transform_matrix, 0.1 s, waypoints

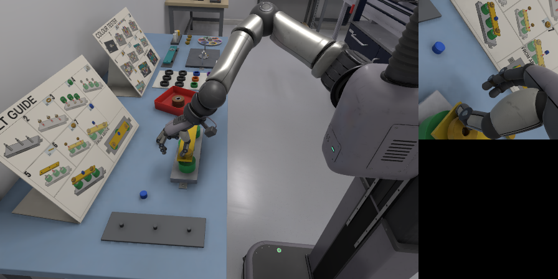R 501 -77 893, 0 1 -100, 100 9 0, 38, tips 30 23 102, 20 74 105, 5 74 105, -8 33 56. Base. Camera 374 465 1396, 5 -77 -64, -100 -9 3
matrix: -0.088 0.996 0.004 0.501 0.996 0.088 0.007 -0.077 0.006 0.005 -1.000 0.893; gripper: 0.038; thumb: 0.030 0.023 0.102; index: 0.020 0.074 0.105; middle: 0.005 0.074 0.105; ring: -0.008 0.033 0.056
base: 0.000 0.000 0.000

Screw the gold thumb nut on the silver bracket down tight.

matrix: -0.099 0.995 0.003 0.480 0.995 0.099 -0.003 -0.076 -0.003 0.003 -1.000 0.890; gripper: 0.064; thumb: -0.006 -0.004 0.100; index: 0.020 0.073 0.105
